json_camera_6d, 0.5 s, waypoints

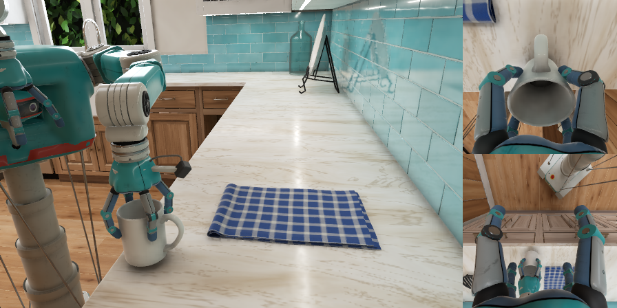R -396 -46 626, 3 93 36, 81 -23 53, 126, tips 0 -73 123, 72 0 123, 0 72 123, -72 0 123. L -160 124 605, 4 94 33, 58 25 -78, 72, tips 0 45 123, 42 0 123, 0 -40 123, -42 0 123. Camera 401, -3 -93 -36
{"right": {"position": [-0.396, -0.046, 0.626], "rotation": [-0.583, -0.275, 0.764, 0.812, -0.235, 0.535], "gripper": 0.126, "thumb": [0.000, -0.073, 0.123], "index": [0.072, 0.000, 0.123], "middle": [0.000, 0.072, 0.123], "ring": [-0.072, 0.000, 0.123]}, "left": {"position": [-0.160, 0.124, 0.605], "rotation": [0.816, -0.227, 0.532, 0.577, 0.249, -0.778], "gripper": 0.072, "thumb": [0.000, 0.045, 0.123], "index": [0.042, 0.000, 0.123], "middle": [0.000, -0.040, 0.123], "ring": [-0.042, 0.000, 0.123]}}

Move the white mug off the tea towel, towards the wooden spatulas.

{"right": {"position": [-0.396, -0.046, 0.626], "rotation": [-0.583, -0.274, 0.765, 0.812, -0.235, 0.535], "gripper": 0.126, "thumb": [0.000, -0.073, 0.123], "index": [0.072, 0.000, 0.123], "middle": [0.000, 0.072, 0.123], "ring": [-0.072, 0.000, 0.123]}, "left": {"position": [-0.160, 0.130, 0.608], "rotation": [0.816, -0.228, 0.532, 0.577, 0.246, -0.779], "gripper": 0.057, "thumb": [0.000, 0.033, 0.121], "index": [0.015, -0.002, 0.116], "middle": [0.000, -0.017, 0.116], "ring": [-0.017, -0.002, 0.117]}}
